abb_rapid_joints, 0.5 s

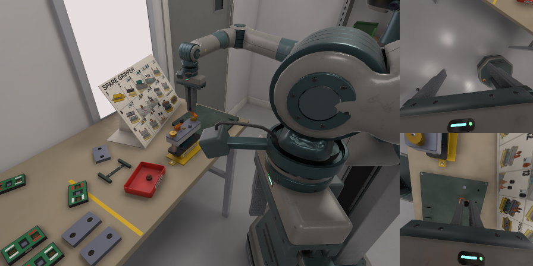R joints 97 55 -96 106 -86 89 -3, 582 -330 85, 0 0 -100, 81 -58 0, 14. L joints -14 125 24 113 124 -83 32, 462 428 276, 0 0 -100, 0 -100 0, 128. Torso joints 603. Base. Camera 563 588 604, -2 -81 -59, -100 3 -1
T_ROB_R: MoveAbsJ [97.1,54.9,-95.6,106.2,-86.2,89.0,-3.4], vmax, fine, tool0;
T_ROB_R: g_MoveTo 13.9;
T_ROB_L: MoveAbsJ [-13.7,124.5,23.8,112.8,123.5,-83.3,32.3], vmax, fine, tool0;
T_ROB_L: g_MoveTo 128.0;
Set_torso [602.7];
Set_base [0.0,0.0,0.0];

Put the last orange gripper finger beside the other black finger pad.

T_ROB_R: MoveAbsJ [103.8,44.6,-92.2,103.7,-78.8,94.9,5.0], vmax, fine, tool0;
T_ROB_R: g_MoveTo 0.0;
T_ROB_L: MoveAbsJ [-13.7,124.5,23.8,112.9,123.4,-83.2,32.4], vmax, fine, tool0;
Set_torso [603.9];
Set_base [-0.1,-0.1,0.0];
